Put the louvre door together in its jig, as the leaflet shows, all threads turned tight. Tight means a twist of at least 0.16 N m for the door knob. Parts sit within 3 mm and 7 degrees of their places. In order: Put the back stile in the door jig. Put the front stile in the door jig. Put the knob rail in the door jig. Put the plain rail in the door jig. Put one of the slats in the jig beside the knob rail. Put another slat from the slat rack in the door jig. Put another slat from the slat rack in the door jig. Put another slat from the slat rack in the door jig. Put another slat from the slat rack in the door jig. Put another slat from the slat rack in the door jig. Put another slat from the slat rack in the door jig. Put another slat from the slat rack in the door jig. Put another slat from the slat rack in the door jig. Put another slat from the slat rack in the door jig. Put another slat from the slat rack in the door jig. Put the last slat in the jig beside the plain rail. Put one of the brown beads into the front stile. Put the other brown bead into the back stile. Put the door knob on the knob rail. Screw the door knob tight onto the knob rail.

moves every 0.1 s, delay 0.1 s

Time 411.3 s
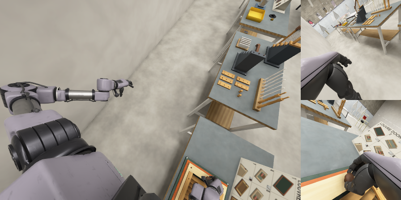C566 R604724192499600502600501508022t514528624i522564626m505565625r488543556l472540551e520647142 L450674346500600500433500426096t515512623i526395624m505394625r484394622l460398603e366593294

R501501500499552501500
R501501500499553501500
R501501499499553501500
R500501499499552502500t505523492i499488496m500491496l500501499
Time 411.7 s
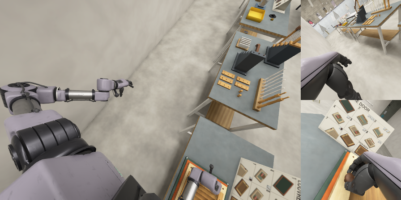C566 R604724192500600503576502435022t513527624i522564626m505565625r488543556l472540551e522652160 L450674346500600500433500426096t515512623i526395624m505394625r484394622l460398603e366593294

R500501500499552502500
R500501500499552502500
R500501500500552502500
R501500500500549502500
